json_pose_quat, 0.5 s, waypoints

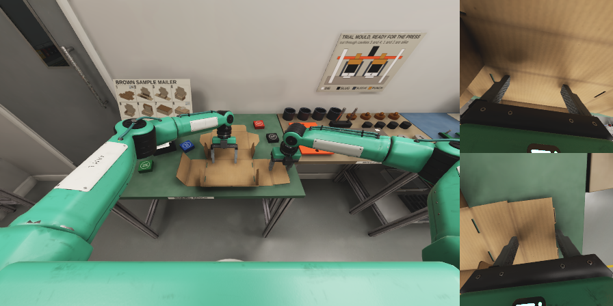R 565 -235 27, 0 4 -100, 1 -100 -4, 72. L 618 26 18, -49 1 -87, -1 -100 0, 100. Base. Head 0 48. Camera 133 -3 616, 67 0 -74, 0 -100 0
{"right": {"position": [0.565, -0.235, 0.027], "rotation": [0.022, -1.000, -0.005, 0.001], "gripper": 0.072}, "left": {"position": [0.618, 0.026, 0.018], "rotation": [0.001, -0.967, 0.005, 0.255], "gripper": 0.100}, "base": [0.000, 0.000, 0.000], "head": [0.000, 0.837]}

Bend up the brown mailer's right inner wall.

{"right": {"position": [0.565, -0.212, 0.069], "rotation": [0.123, -0.992, -0.005, 0.002], "gripper": 0.070}, "left": {"position": [0.614, 0.026, 0.006], "rotation": [0.001, -0.966, 0.000, 0.259]}}
